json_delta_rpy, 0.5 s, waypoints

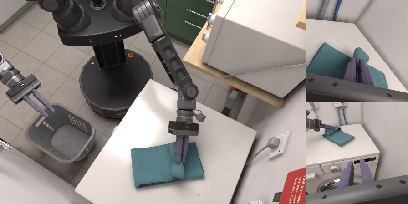R 591 -276 1013, 73 51 -47, 63 -76 16, 18. L 875 166 924, 83 -34 -44, -15 -90 42, 9. Camera 1028 4 1810, -42 13 -90, 27 96 1

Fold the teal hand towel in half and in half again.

{"right": {"position": {"x": -0.1, "y": -0.1, "z": 0.0}}, "left": {"position": {"x": 0.5, "y": 4.1, "z": -16.2}, "rotation": {"roll": -0.2, "pitch": 0.0, "yaw": 0.0}, "grip": 0.05}}
